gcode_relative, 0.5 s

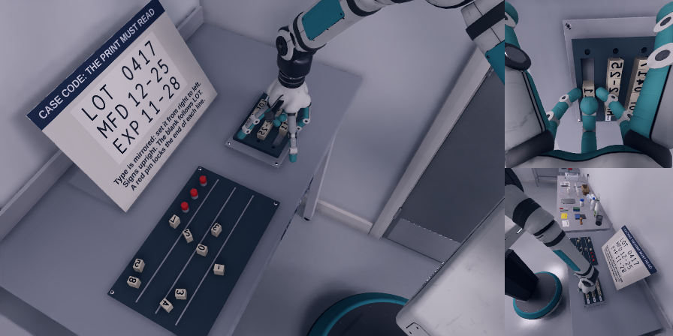R 636 -47 39, -3 9 -100, 82 -57 -7, 90, tips 0 -119 127, 112 -36 129, 13 15 147, 13 -17 94, -20 -7 147. Base. Camera 194 454 849, 41 -37 -83, -66 -75 0

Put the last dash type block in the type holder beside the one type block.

G91 G1 X-16.2 Y30.7 Z32.5 A0.0 B0.0 C1.5 S91.9
M100 (middle) -0.5 1.2 0.4
